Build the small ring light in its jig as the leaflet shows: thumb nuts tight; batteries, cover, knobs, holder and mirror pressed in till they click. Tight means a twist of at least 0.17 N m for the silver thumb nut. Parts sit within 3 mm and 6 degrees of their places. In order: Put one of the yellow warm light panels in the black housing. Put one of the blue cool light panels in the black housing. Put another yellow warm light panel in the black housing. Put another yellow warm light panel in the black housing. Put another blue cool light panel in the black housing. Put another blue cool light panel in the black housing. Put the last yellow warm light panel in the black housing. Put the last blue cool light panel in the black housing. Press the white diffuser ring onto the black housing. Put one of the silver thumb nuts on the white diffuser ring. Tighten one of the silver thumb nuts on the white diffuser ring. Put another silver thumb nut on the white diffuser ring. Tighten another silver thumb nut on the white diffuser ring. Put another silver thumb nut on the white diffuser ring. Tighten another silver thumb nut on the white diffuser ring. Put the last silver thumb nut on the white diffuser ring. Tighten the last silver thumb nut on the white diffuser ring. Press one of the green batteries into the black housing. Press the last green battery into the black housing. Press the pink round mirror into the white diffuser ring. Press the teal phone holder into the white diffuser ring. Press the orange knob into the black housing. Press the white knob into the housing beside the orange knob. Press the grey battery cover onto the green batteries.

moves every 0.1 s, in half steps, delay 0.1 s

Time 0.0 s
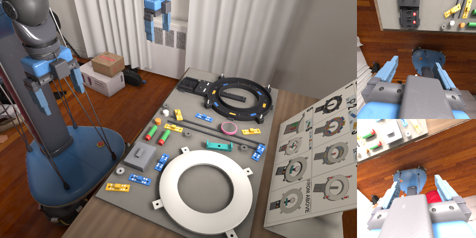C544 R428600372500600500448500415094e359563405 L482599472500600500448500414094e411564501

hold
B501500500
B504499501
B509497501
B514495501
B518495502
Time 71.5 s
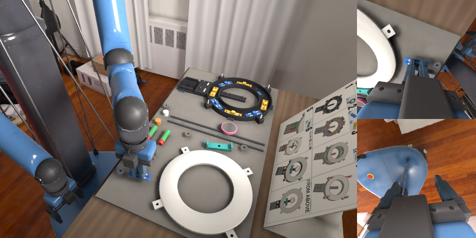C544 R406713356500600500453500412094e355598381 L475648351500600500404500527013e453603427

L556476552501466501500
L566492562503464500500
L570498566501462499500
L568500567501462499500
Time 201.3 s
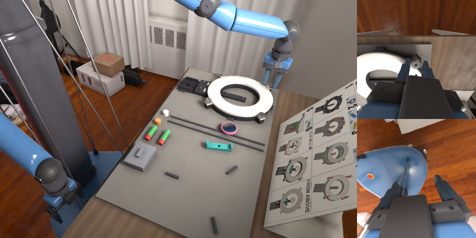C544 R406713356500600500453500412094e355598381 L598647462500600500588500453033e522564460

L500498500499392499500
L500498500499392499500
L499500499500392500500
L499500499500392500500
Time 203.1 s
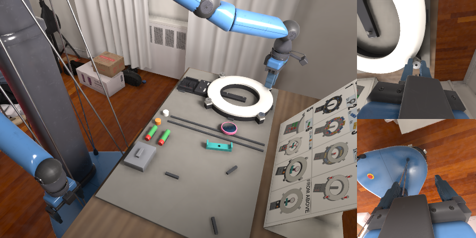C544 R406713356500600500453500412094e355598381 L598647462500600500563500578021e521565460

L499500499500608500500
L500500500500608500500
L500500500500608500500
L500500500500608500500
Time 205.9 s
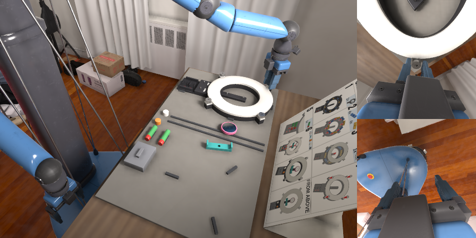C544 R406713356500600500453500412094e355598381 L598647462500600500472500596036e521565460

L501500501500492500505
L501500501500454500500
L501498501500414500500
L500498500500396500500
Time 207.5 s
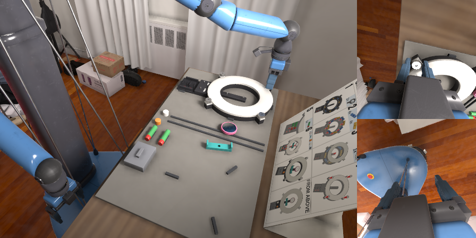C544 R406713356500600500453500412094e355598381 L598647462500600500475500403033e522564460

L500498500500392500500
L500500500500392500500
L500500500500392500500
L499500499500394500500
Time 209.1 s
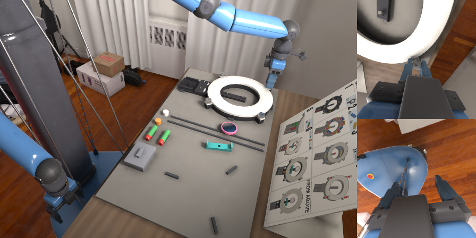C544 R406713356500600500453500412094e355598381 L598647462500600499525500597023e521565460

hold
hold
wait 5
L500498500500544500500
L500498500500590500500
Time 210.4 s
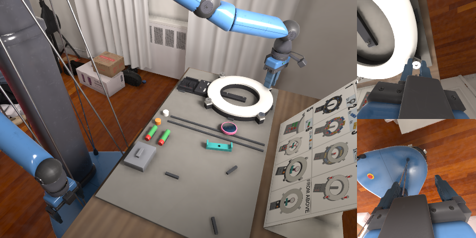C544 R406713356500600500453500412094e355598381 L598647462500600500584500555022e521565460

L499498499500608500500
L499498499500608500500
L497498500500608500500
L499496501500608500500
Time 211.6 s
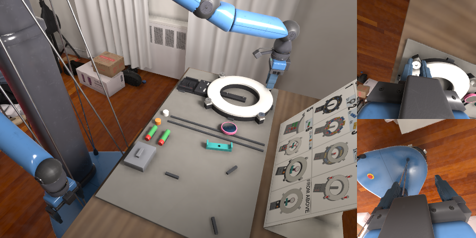C544 R406713356500600500453500412094e355598381 L598647462500600500469500405022e521565460

L500498500500608500500
L500498500500608500500
L500498500500608500500
L500498500500608500500
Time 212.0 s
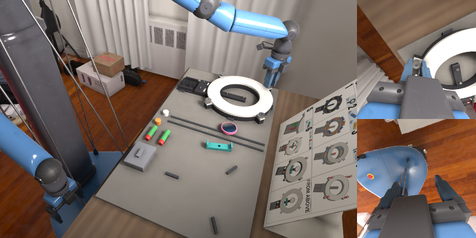C544 R406713356500600500453500412094e355598381 L598647462500600500414500449022e521565460

L500498500500608500500
L500498500500608500500
L499498501500608500500
L499498501500606500500
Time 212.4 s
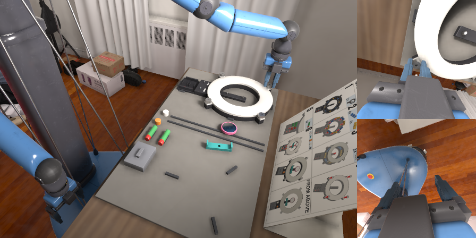C544 R406713356500600500453500412094e355598381 L598647462500600500408500539022e521566460

L500498500500606500500
L500498500500600500514
L500498500500562500506
L500498500500522500500
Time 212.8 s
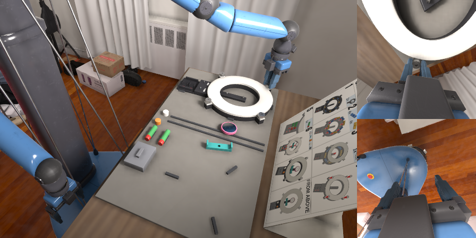C544 R406713356500600500453500412094e355598381 L598647462500600500455500589022e521566460

hold
hold
hold
hold
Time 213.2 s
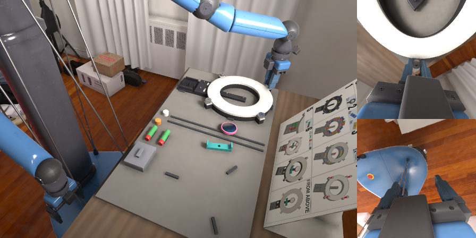C544 R406713356500600500453500412094e355598381 L598647462500600500472500596022e521566460

hold
L500500500500492500505
L500500500500454500500
L500500500500414500500
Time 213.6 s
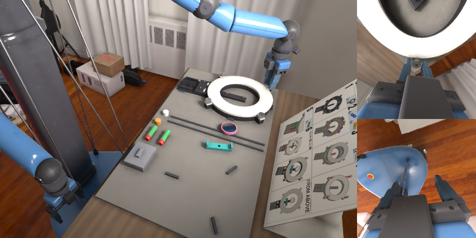C544 R406713356500600500453500412094e355598381 L598647462500600500470500595028e521566460

L500500500500396500500
L500498500500392500500
L500498500500392500500
L499500499500394500500
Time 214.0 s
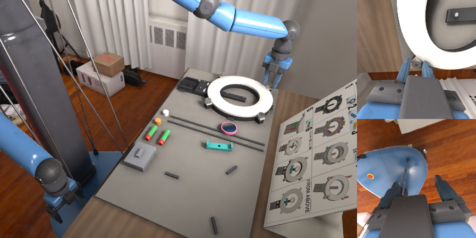C544 R406713356500600500453500412094e355598381 L598647462500600500414500551033e521565460

L499500499500394500500
L499500501500392500500
L499498501500392500500
L500498500500392500500
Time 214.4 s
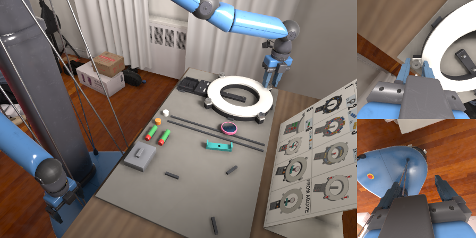C544 R406713356500600500453500412094e355598381 L598647462500600500404500472033e521566460

L500498500500392500500
L500498500500392500500
L500500500500394500500
L500500500500392500500
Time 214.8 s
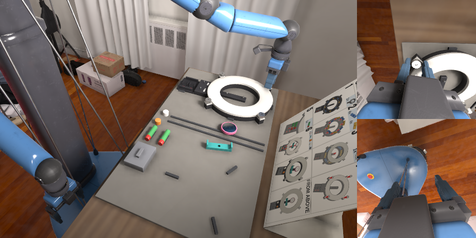C544 R406713356500600500453500412094e355598381 L598647462500600501456500410033e521566460

L500500500500392500500
L500498500499392499500
L500498500499392499500
L499500501500392500500
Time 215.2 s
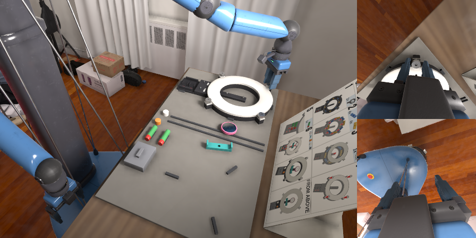C544 R406713356500600500453500412094e355598381 L598646462500600500536500407033e521566460

L500498500500394500500
L499500499500394500500
L500500500500392500500
L501498501500392500500
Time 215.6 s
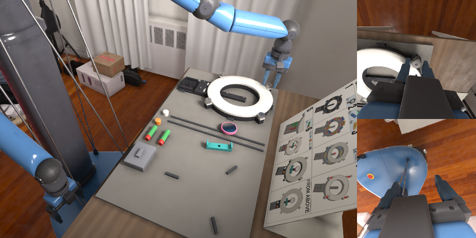C544 R406713356500600500453500412094e355598381 L598647462500600500593500462033e521566460

L500498500500392500500
L500500500500392500500
L500500500500394500500
L500500500500392500467
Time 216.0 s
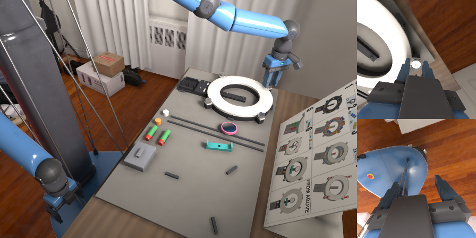C544 R406713356500600500453500412094e355598381 L598646462500600500590500543033e521565460

L501500499500392500500
L501498499501400499500
L501498499501438499500
hold
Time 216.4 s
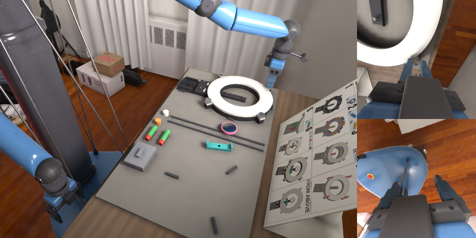C544 R406713356500600500453500412094e355598381 L598646462500600500541500591024e522564460

hold
hold
L500498500500500500500
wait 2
L500500500500546500500
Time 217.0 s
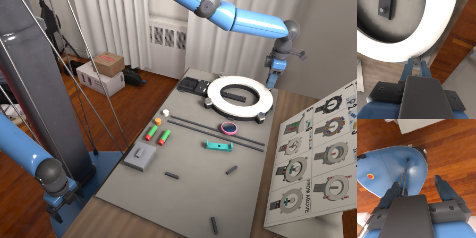C544 R406713356500600500453500412094e355598381 L598646462500600500523500597023e522565460

L499500499500592500500
L499500499500606500500
L499500501500608500500
L499500501500608500500
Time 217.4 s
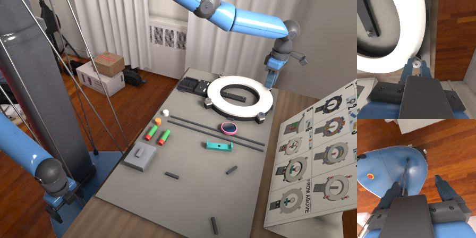C544 R406713356500600500453500412094e355598381 L598646462500600500571500571023e521565460

L499500501500608500500
L499500501500608500500
L499500501500608500500
L501500501500606500500
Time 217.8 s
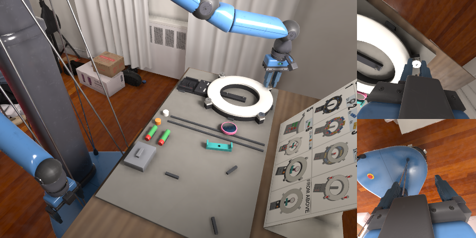C544 R406713356500600500453500412094e355598381 L598647462500600500600500496023e521566460

L501500501500608500500
L501500501500608500500
L501500501500608500500
L501500501500608500500
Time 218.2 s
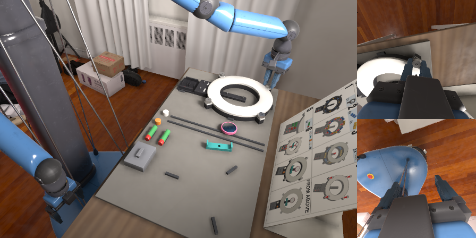C544 R406713356500600500453500412094e355598381 L598647462500600500565500424023e521566460

L501500501500608500500
L501500501500608500500
L503500500500608500500
L503500500500608500500
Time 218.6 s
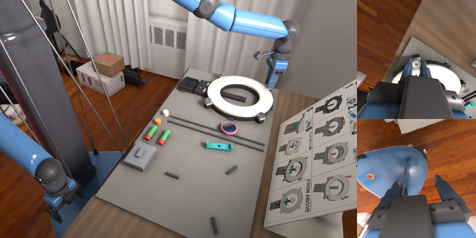C544 R406713356500600500453500412094e355598381 L597647462499600500488500401023e521565460

L503500500500608500500
L501500499499608499500
L501500499499608499500
L500500500500610500500
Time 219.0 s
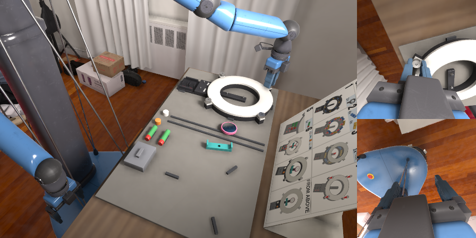C544 R406713356500600500453500412094e355598381 L598647462500600500419500441023e521565460

L500500500500608500500
L500500500500608500500
L500500500500604500500
L500500500500566500500
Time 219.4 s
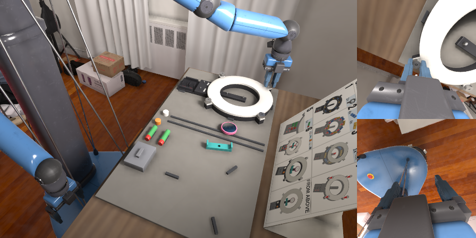C544 R406713356500600500453500412094e355598381 L598647462500600500402500518021e521565460

L500500500500526500500
hold
hold
hold
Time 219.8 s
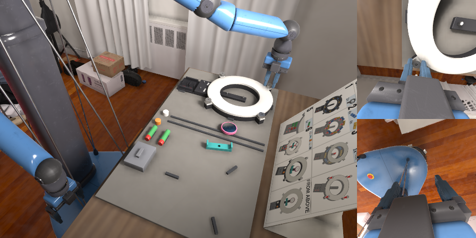C544 R406713356500600500453500412094e355598381 L598647462500600500411500545022e522564460

hold
hold
L499502499
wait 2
L500502500500548500500
L500502500500594500500
L499500501500612500500
L500500500500604500500
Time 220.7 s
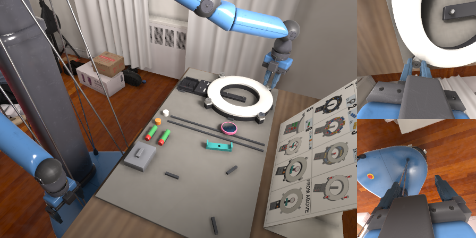C544 R406713356500600500453500412094e355598381 L598647462500600500431500573023e522564460

L500500500500564500500
hold
hold
L500500500500504500500
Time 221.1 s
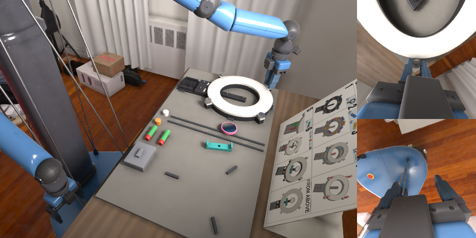C544 R406713356500600500453500412094e355598381 L598647462500600500473500596023e521565460

hold
hold
L499500501500502500514
L499500501500502500510
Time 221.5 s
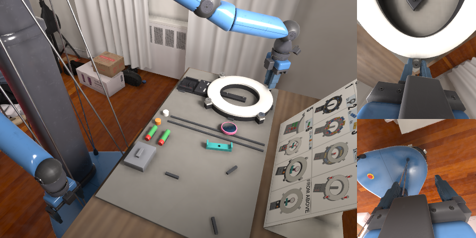C544 R406713356500600500453500412094e355598381 L598647462500600500474500596023e522565460

hold
hold
hold
hold
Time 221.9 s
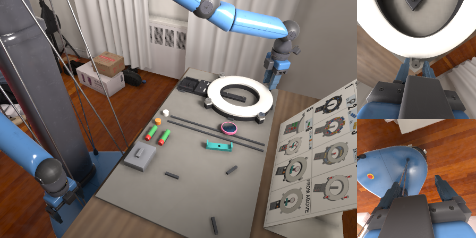C544 R406713356500600500453500412094e355598381 L598647462500600500474500597037e521565460

hold
hold
hold
L500488500
L499476499500498500500
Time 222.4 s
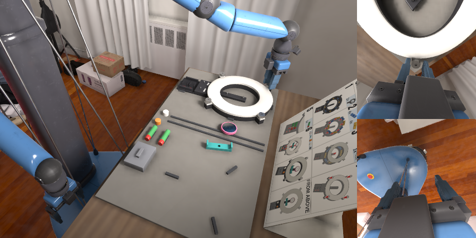C544 R406713356500600500453500412094e355598381 L598647462500600500475500597033e521565460

L490466493500490500500
L478462486500482500540
L454472470500468500540
L430486454500456500540
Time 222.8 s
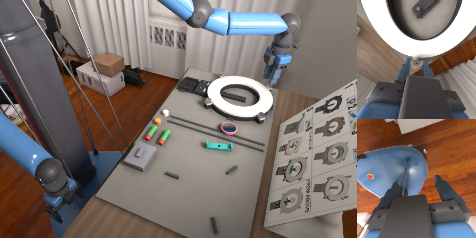C544 R406713356500600500453500412094e355598381 L595640461500600500468500595033e516573459

L414496446500448500540
L412498444499444501540
L412500441499444501527
L412502441500444503500
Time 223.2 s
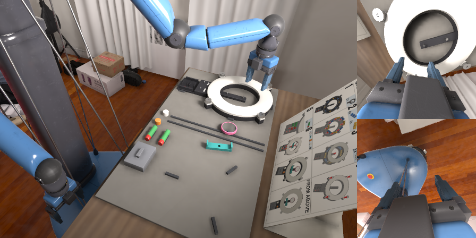C544 R406713356500600500453500412094e355598381 L579638450501600500435501576063e499590454

L412502441500442503500
L412500441499442501500
L410500439499444501500
L410502439500444500500
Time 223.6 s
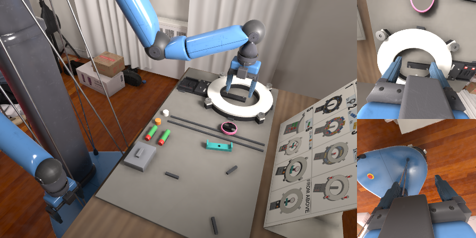C544 R406713356500600500453500412094e355598381 L559638437501600500409501542075e483599451

L410502442499444499500
L410502442496444496500
L412502441494444497500
L413502442494442497500
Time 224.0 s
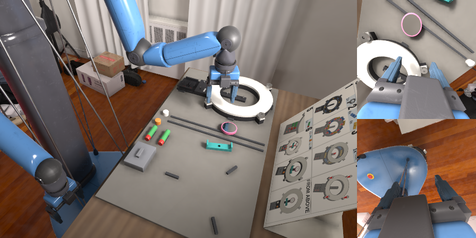C544 R406713356500600500453500412094e355598381 L537638422504600499400504496075e466605449

L412502444494442500500
L409502444493444501500
L407502445493444501500
L407502445494444503500
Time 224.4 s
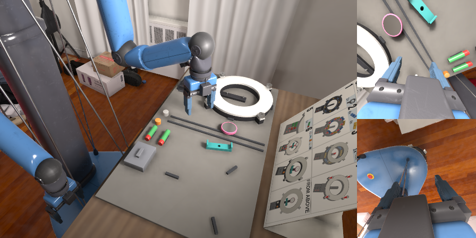C544 R406713356500600500453500412094e355598381 L518638410506600497411504454075e453608452

L410500442493444504500
L413502442494444506500
L419516445500446508500
L430532451505450511500
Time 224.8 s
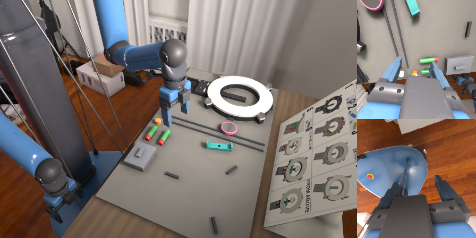C544 R406713356500600500453500412094e355598381 L500638399505600496434500425075e446608455

L457540467506460509500
L482540484503474506500
L494526494500486503500
hold
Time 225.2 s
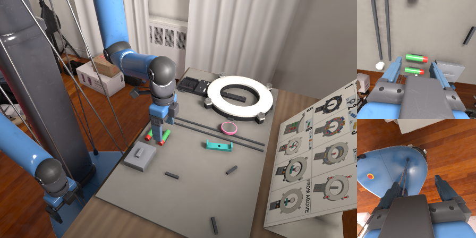C544 R406713356500600500453500412094e355598381 L490647392500600501461501408075e446608455

L500502500
hold
hold
L500510500
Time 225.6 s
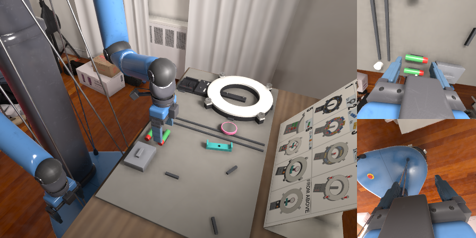C544 R406713356500600500453500412094e355598381 L490647392500600500462500408075e445608455

L500520500
L500524500
L499520499
L499512499
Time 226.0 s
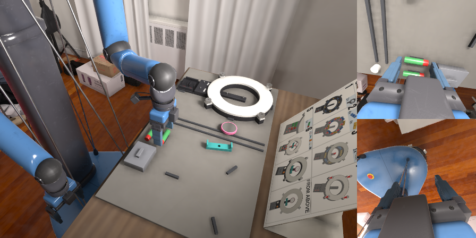C544 R406713356500600500453500412094e355598381 L490651392500600500461500408075e445608456

hold
hold
L501500501500500500460
L501500501500500500460
L500500500500500500460
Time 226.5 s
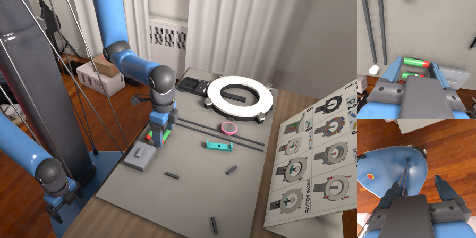C544 R406713356500600500453500412094e355598381 L490653392500600500461500408075e445608456

hold
L500500500500500500460
L500498500500500500490
L500498500500500500490
L500500500500500500490
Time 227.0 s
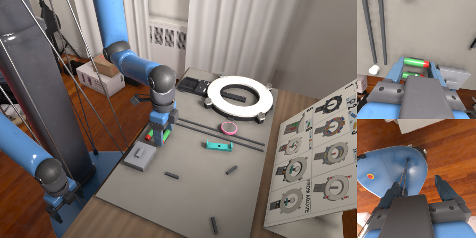C544 R406713356500600500453500412094e355598381 L490653392500600500461500408064e445608456

hold
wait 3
L500490500
L500480500
L501466501
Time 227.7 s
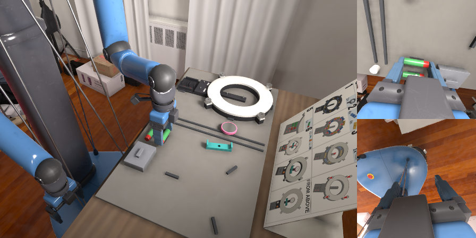C544 R406713356500600500453500412094e355598381 L490652392500600500461500408064e445608456

L503456511
L511460540499500499500
L516474571497500497500
L521486591497500497500
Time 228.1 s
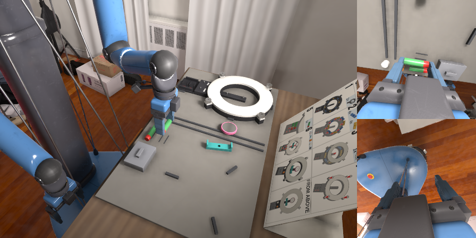C544 R406713356500600500453500412094e355598381 L492643398501600499461500408064e444608457

L524494599
L525500601
L527502602503500500500
L527500605504500501500
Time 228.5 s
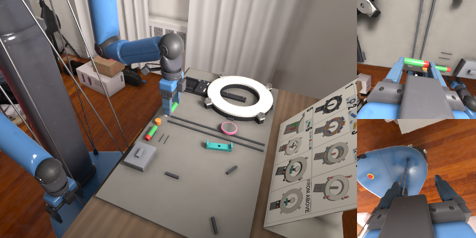C544 R406713356500600500453500412094e355598381 L497642419501600498461498408064e435608464

L527500605
L527500605
L527500605504500499500
L525500604
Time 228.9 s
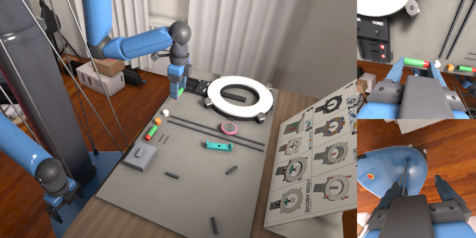C544 R406713356500600500453500412094e355598381 L502642439500600498461498408064e428607462

L527500602
L525502598
L524506591
L519514565
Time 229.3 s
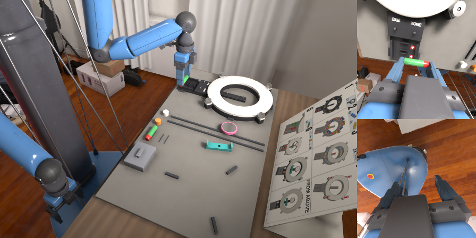C544 R406713356500600500453500412094e355598381 L507642462501600499461499408064e431608457

L514520540503500503500
L507514518
hold
hold
